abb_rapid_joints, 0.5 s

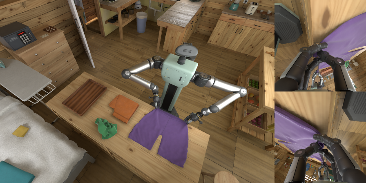R joints 90 36 -125 144 -36 -49 -12, 330 -37 43, 33 42 -85, -93 0 -36, 0, tips 0 -4 143, 23 -9 141, 0 11 151, -23 -7 142. L joints 95 105 -125 138 -40 -8 -73, 330 300 43, 32 -42 -85, 93 0 36, 0, tips 0 -1 141, 23 10 141, 0 -15 151, -23 11 141. Torso joints 732. Base. Camera 1094 117 1312, -53 -29 -80, -51 86 2
T_ROB_R: MoveAbsJ [90.2,35.6,-125.0,143.6,-36.2,-48.8,-12.1], vmax, fine, tool0;
T_ROB_R: g_MoveTo 0.0;
T_ROB_R: Set_thumb [0.0,-3.6,142.5];
T_ROB_R: Set_index [23.0,-9.3,141.5];
T_ROB_R: Set_middle [0.0,11.2,150.7];
T_ROB_R: Set_ring [-23.0,-6.7,142.0];
T_ROB_L: MoveAbsJ [95.5,105.1,-125.1,138.4,-40.5,-8.0,-73.2], vmax, fine, tool0;
T_ROB_L: g_MoveTo 0.0;
T_ROB_L: Set_thumb [0.0,-1.4,140.6];
T_ROB_L: Set_index [23.0,10.0,141.4];
T_ROB_L: Set_middle [0.0,-14.5,151.5];
T_ROB_L: Set_ring [-23.0,10.5,141.2];
Set_torso [731.7];
Set_base [0.0,0.0,0.0];

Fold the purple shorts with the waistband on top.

T_ROB_R: MoveAbsJ [89.5,35.6,-125.1,143.7,-36.1,-48.6,-12.0], vmax, fine, tool0;
T_ROB_R: Set_thumb [0.0,12.2,133.0];
T_ROB_R: Set_index [23.0,-9.2,141.5];
T_ROB_R: Set_middle [0.0,-12.2,140.2];
T_ROB_R: Set_ring [-23.0,-8.4,140.8];
T_ROB_L: MoveAbsJ [94.7,105.4,-125.5,138.3,-40.3,-8.0,-73.7], vmax, fine, tool0;
T_ROB_L: Set_thumb [0.0,-13.0,133.1];
T_ROB_L: Set_index [23.0,9.8,141.6];
T_ROB_L: Set_middle [0.0,10.4,139.9];
T_ROB_L: Set_ring [-23.0,11.3,140.5];
